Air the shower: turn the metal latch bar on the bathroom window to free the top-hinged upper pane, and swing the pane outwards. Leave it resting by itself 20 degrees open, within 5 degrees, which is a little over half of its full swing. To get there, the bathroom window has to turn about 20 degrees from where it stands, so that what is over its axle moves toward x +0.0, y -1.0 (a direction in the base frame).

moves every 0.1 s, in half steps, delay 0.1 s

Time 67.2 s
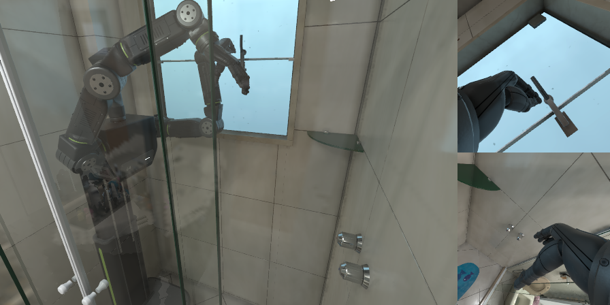C521 R500513413500600500593500464081t513490603i518589604m503589605r489590602l476588586e410505419 L504478545550536579480593470000t511457602i517460604m503457605r490458602l476456592e476555501

L476462510
hold
L493494499
hold
hold
hold
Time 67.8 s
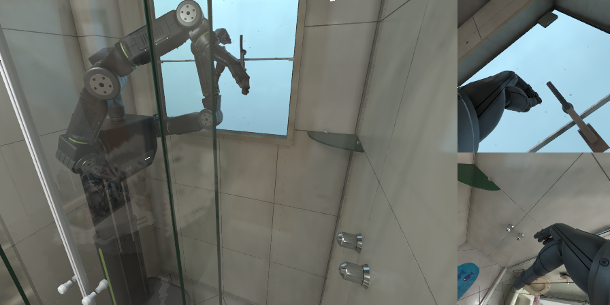C521 R500513413500600500593500464081t513490603i518589604m503589605r489590602l476588586e410505419 L501471547549534580482594471000t511457602i517460604m503457605r490458602l476456592e476551502

hold
L492500497
L489500496
hold
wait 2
L497498499
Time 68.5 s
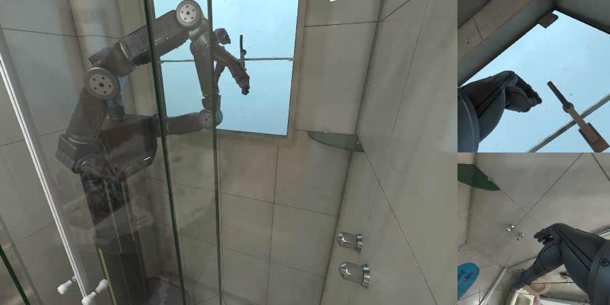C521 R500513413500600500593500464081t513490603i518589604m503589605r489590602l476588586e410505419 L500471547549534580482594471000t511457602i517460604m503457605r490458602l476456592e476551502

L504496513
L514494529
L524494544
L532492551
L535490552
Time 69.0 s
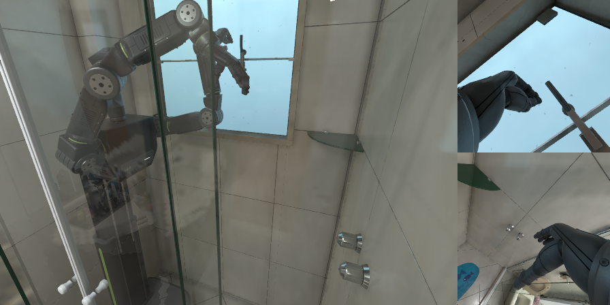C521 R500513413500600500593500464081t513490603i518589604m503589605r489590602l476588586e410505419 L504470553549534580482594471000t511457602i517460604m503457605r490458602l476456592e477550506

L536490547
L536488532
L535488516
L537488498
L539490485
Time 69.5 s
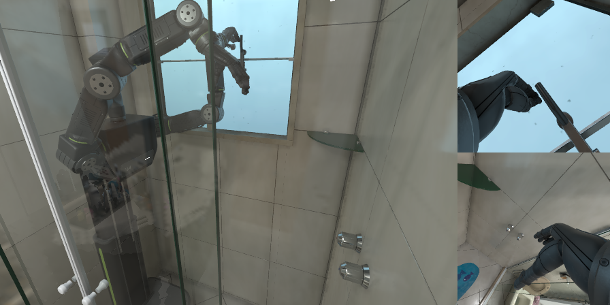C521 R500513413500600500593500464081t513490603i518589604m503589605r489590602l476588586e410505419 L512468560549534580482594471000t511457602i517460604m503457605r490458602l476456592e478548510

L543498479
L547506477i498518490
L547516477
L543524479
L537532480t507474483m501510495r500504500l500503500
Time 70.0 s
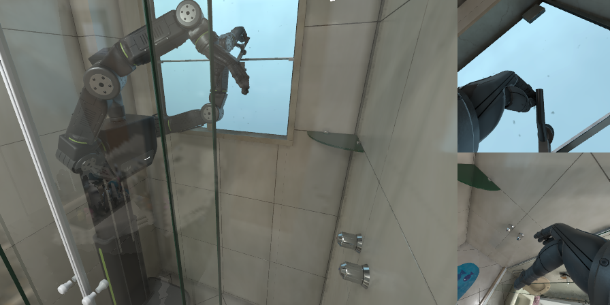C521 R500513413500600500593500464081t513490603i518589604m503589605r489590602l476588586e410505418 L523469556549534581482594471000t511457602i518461604m503457605r490458602l476456592e478548511

L530538483t506479487i498513493m501508496r500501500l501500500
L522540487t506476485i498515492m501509496r500499500
L515538490t507473482i498517491m501510495r500498500
L508526494t507472480i497518490m501511494l500499500
L501514497t507473481m502510494
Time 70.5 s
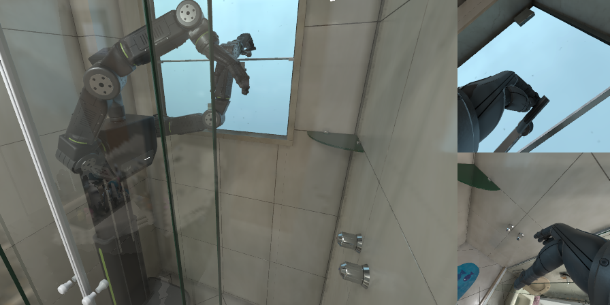C521 R500513413500600500593500464081t513490603i518589604m503589605r489590602l476588586e410505419 L529477554549534580482594471000t511453600i518461604m502458605r490458602l477456592e479555510

Lt507478484m502508495
Lt505477483m499509494
Lm499509495
L495500498t506478484
L496498500
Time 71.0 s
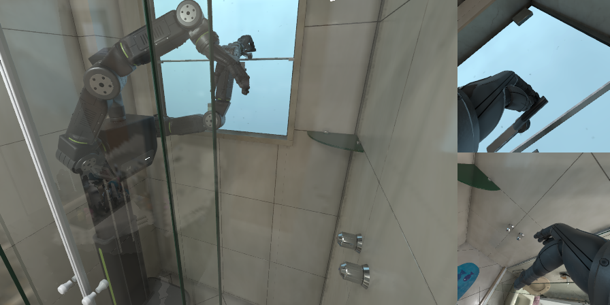C521 R500513413500600500593500464081t513490603i518589604m503589605r489590602l476588586e410505419 L529477554549534580482594471000t514452600i518464603m506460603r490458602l477456592e479555510

L499494503i497514492m498507497
L502490513
L505490524m499508496e505486529
L508492534t506480485i498515491e507490541
L511496541m502507496
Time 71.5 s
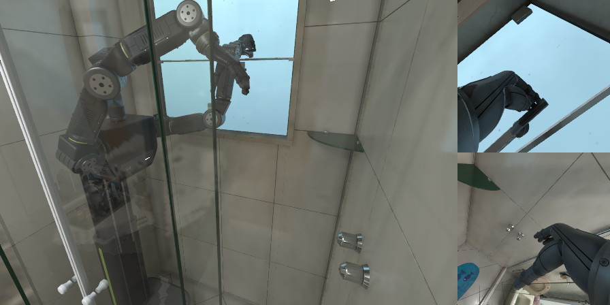C521 R500513413500600500593500464081t513490603i518589604m503589605r489590602l476588586e410505419 L531476557549534581482594471000t511449598i518463603m503460604r490458602l477456592e480553514

L513498545
L515500548
L521500561t505481486
R498504514 L525502577i498514492
R501504524 L526504590
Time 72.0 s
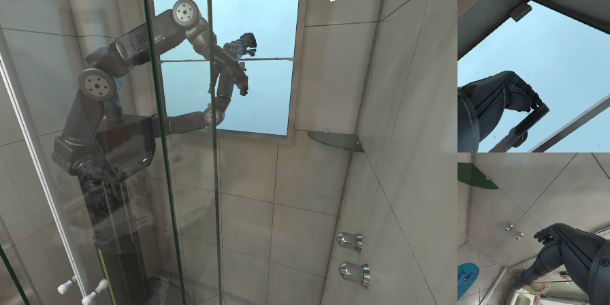C521 R499513410500600501593500464081t513490603i518589604m503589605r489590602l476588586e410505419 L534474562549533581483595472000t512450598i517464603m505465601r490462600l477456592e480552520

L526502590
L524500584
L520498577
L519496575
L520494573
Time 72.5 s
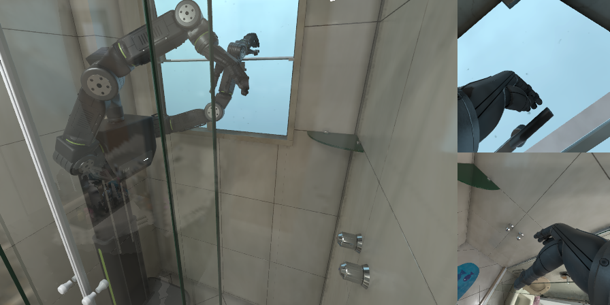C521 R500513411500600500593500464081t513490603i518589604m503589605r489590602l476588586e410505419 L538473574549533581483594472000t512450598i518464603m505465601r490461601l477456592e479548526

R495502512 L521492574
L520492577t504484490i498513493m499500500r500501501l500504500
L520490577t504488493i498510495m499499501
L520488577t503493496i499507496m499497502
L511494564t503498499i499505498m500496503
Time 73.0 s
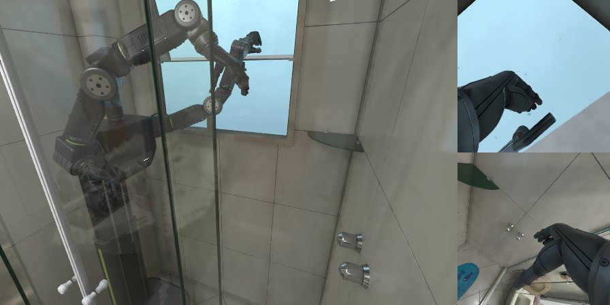C521 R500513411500600501593500464081t513490603i518589604m503589605r489590602l476588586e410505419 L542470583549533581483594472000t511452599i517464603m504465600r490462602l477460592e477541532

L502506539t503502501i500502499m500494503
L493516517t503504503i501500500m500493504
L488520503
L487518495i499502499
L487512486
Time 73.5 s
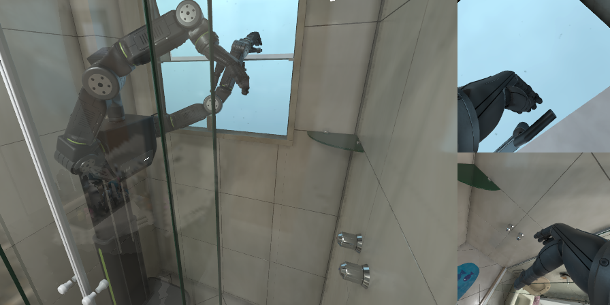C521 R500513414500600500593500464081t513490603i518589604m503589605r489590602l476588586e410505419 L542471586549533581483594471000t512452600i518461604m504465601r490462602l477460592e478543532

R490504494 L489506481
L489502478t502504502m500495503
R489506487 Lt502507503i499500500m499494504r499496500l500496500
hold
L494500496t502506503i499501500
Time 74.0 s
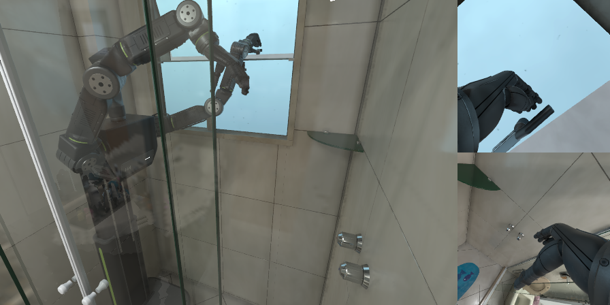C521 R500513413500600500593500464081t513490603i518589604m503589605r489590602l476588586e409505418 L541472583549534580482594471000t511453600i518460605m504465601r489459602l477457592e478544530

Lt502504502i499502499m500495503r500499500
Lt502503502i500503499
Lt503500500i499504498
Lt503498499i499505498m500496502
Lt502500500i499504498
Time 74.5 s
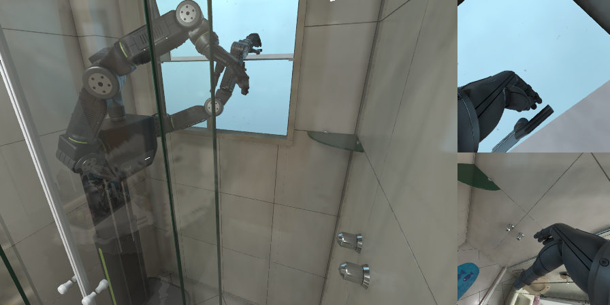C521 R500513413500600500593500464081t513490603i518589604m503589605r489590602l476588586e409505418 L541472584549534580482594471000t511452600i517461604m504465601r489458602l477456592e478544530

Lt503495498i499506497m500497502
Lt503493497i499507497m500498502
L490500498t503492496i499507497
L483498479t503493497
L473496453t503496498i500505498m500497502r500499500
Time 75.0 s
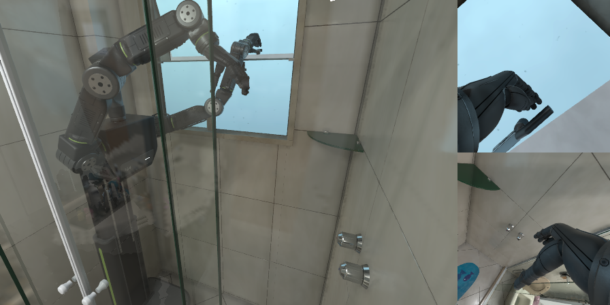C521 R500513413500600500593500464081t513490603i518589604m503589605r489590602l476588586e409505418 L541472583549534580482594471000t511452600i517462604m504465601r489458602l477456592e478544529

L463492420t502510504i501493502m499485506r499488503l497491502
L454490398t500538507i501468504m498463507r499471504l496471500
L450488384t498554505i500457502m498451506r499461501l499461495
L447490383t499553505i501456499r501464497l502468492
L447490383t501543498i498470496m501472500l503483493
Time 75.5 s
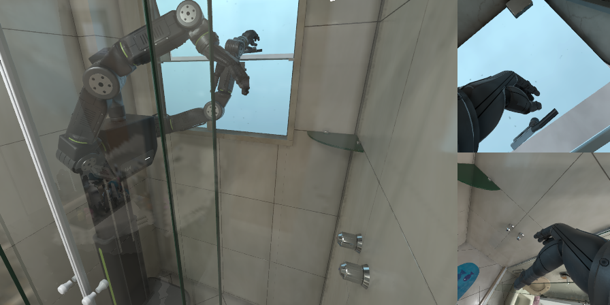C521 R500513413500600500593500464081t513490603i518589604m503589605r489590602l476588586e409505418 L533470562549533580482594472057t510493607i519423608m502423608r488420605l474419589e479547518

L446490386m501487497l502493497
L446488386m501493498l501497498
L449490387i500497499
L455490400l500499500
L462492418t500501500
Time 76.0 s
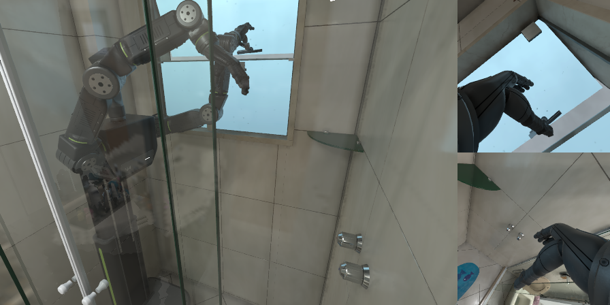C521 R500513413500600500593500464081t513490603i518589604m503589605r489590602l476588586e409505418 L524468541549533580483594471081t512510603i518411604m503410606r489410602l476413585e476547507

L474496448
hold
hold
hold
hold
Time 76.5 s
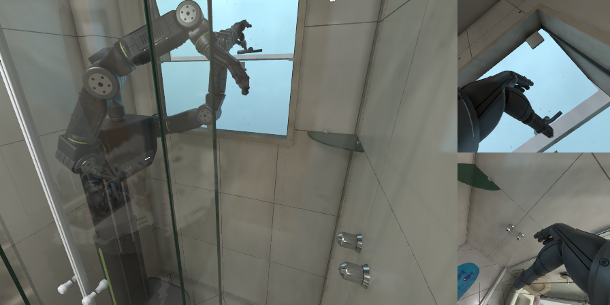C521 R500513413500600500593500464081t513490603i518589604m503589605r489590602l476588586e409505418 L521468532549534580482594471081t512511603i518411604m503410605r489410602l476412586e474546502

hold
R491504495
hold
hold
hold
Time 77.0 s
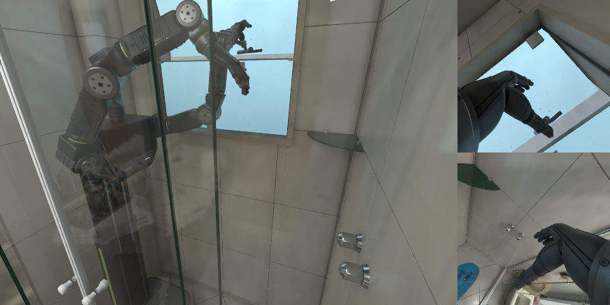C521 R500513413500600500593500464081t513490603i518589604m503589605r489590602l476588586e409505418 L521468532549534580482594471081t512511603i518411604m503410605r489410602l476412586e474546502

hold
hold
hold
hold
hold
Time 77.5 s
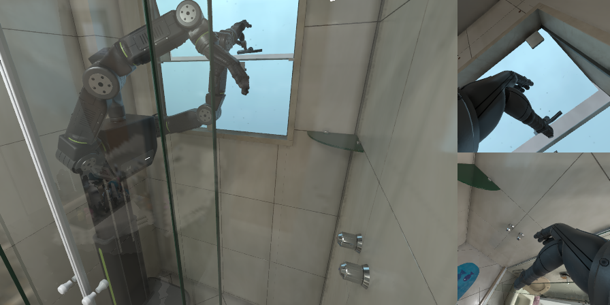C521 R500513413500600500593500464081t513490603i518589604m503589605r489590602l476588586e409505418 L521468532549534580482594471081t512511603i518411604m503410605r489410602l476412586e474546502

hold
hold
hold
hold
hold
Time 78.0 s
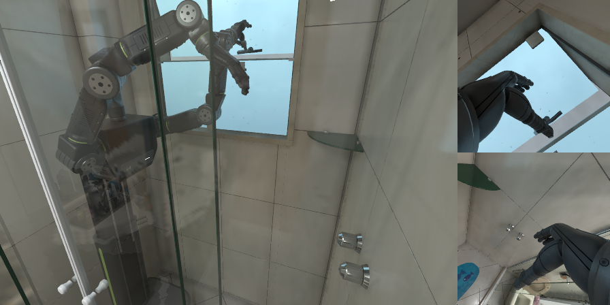C521 R500513413500600500593500464081t513490603i518589604m503589605r489590602l476588586e409505418 L521468532549534580482594471081t512511603i518411604m503410605r489410602l476412586e474546502

done
